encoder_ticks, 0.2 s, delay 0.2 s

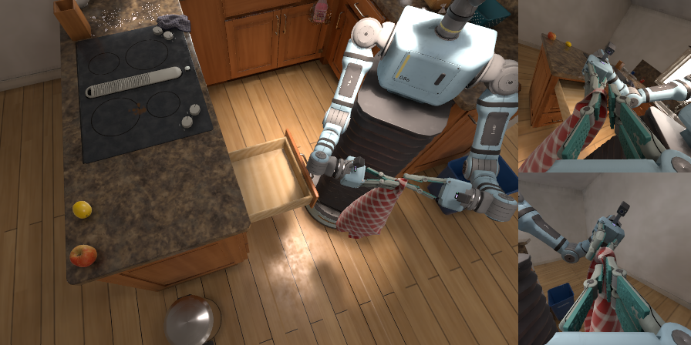R joints 36 -4 76 87 -100 115, 421 42 1173, -19 98 -5, 98 19 -5, 4. L joints 29 20 99 101 -91 163, 409 84 1198, 3 -98 -17, -82 -12 56, 12. Torso joints 472. Camera 923 -159 1970, -39 -20 -90, -45 89 0
2457,1999,2915,3042,905,3355,4,2374,2280,3179,3201,1007,3899,12,472

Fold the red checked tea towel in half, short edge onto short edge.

2457,1999,2915,3043,905,3355,5,2374,2280,3180,3200,1009,3900,12,472
